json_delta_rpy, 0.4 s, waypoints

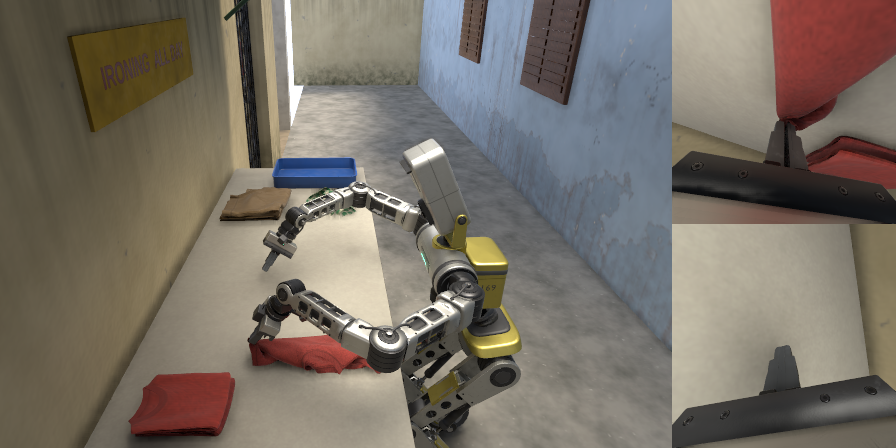R 628 -174 61, 54 27 -80, 83 1 56, 0. L 624 196 61, 54 -14 -83, 3 99 -14, 3. Base. Camera 428 1203 923, -3 -89 -45, -100 4 -1

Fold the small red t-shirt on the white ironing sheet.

{"right": {"position": {"x": 19.6, "y": 0.2, "z": -29.1}, "rotation": {"roll": -0.1, "pitch": 1.3, "yaw": 0.0}}, "left": {"position": {"x": 18.7, "y": -1.1, "z": -28.8}, "rotation": {"roll": 1.6, "pitch": 0.7, "yaw": 0.5}, "grip": 0.05}}
